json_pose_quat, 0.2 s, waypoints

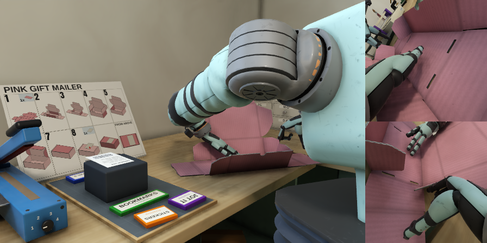R 541 -212 847, -1 -1 -100, 62 78 -1, 60, tips 13 -10 103, 14 87 105, 5 37 63. L 580 52 792, 1 -1 -100, 40 92 -1, 25, tips 47 -87 63, 23 -121 81, 4 -128 86. Base. Camera -318 511 1118, 92 -34 -17, -34 -94 1
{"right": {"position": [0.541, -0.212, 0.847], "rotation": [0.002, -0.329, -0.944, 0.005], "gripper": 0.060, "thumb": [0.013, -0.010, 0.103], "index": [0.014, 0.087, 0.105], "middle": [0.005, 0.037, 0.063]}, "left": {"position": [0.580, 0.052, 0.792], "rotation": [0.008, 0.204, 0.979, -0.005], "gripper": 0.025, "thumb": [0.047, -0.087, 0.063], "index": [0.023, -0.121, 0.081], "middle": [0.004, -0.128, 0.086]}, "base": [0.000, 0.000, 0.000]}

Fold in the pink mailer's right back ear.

{"right": {"position": [0.540, -0.204, 0.848], "rotation": [-0.002, -0.321, -0.947, -0.008], "gripper": 0.061, "index": [0.014, 0.091, 0.103]}, "left": {"position": [0.580, 0.054, 0.784], "rotation": [0.008, 0.206, 0.978, 0.019], "gripper": 0.010, "index": [0.022, -0.120, 0.082], "middle": [0.006, -0.111, 0.100]}}
